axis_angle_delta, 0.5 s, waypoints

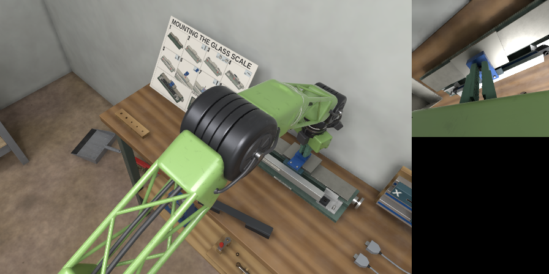R 1050 -304 955, 0 0 -100, -55 -84 0, 8. Base. Camera 334 -313 1851, 55 29 -78, 46 -89 0

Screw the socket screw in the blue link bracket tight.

position: 0.0 -0.1 0.1; rotation: 0.00 0.00 -1.00 11.0; gripper: 0.0
base: 0.0 0.0 0.0
